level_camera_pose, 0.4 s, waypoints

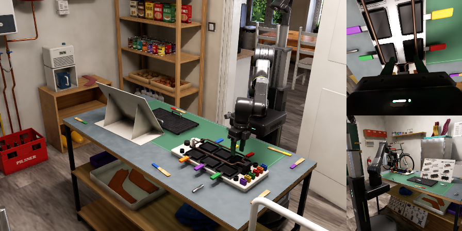R 304 764 1331, -3 100 0, 76 3 65, 53. Base. Camera 875, 0 40 92, 100 -1 0
R576691583497600500576503565053 B500500500

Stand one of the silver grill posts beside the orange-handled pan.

R562689608491600497584509553038
